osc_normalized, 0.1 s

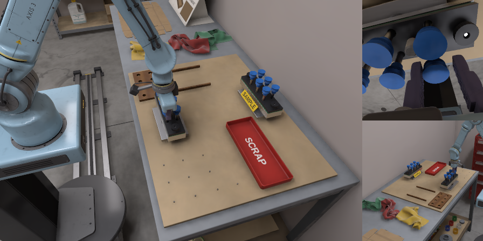R 468 -40 125, 0 0 -100, 0 -100 0, 35. Base. Camera 368 -617 683, 18 66 -73, 96 -27 -2

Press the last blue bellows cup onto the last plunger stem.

[0.000, 0.001, 0.037, 0.000, 0.000, 0.000, 0.03, 0.000, 0.000, 0.000]
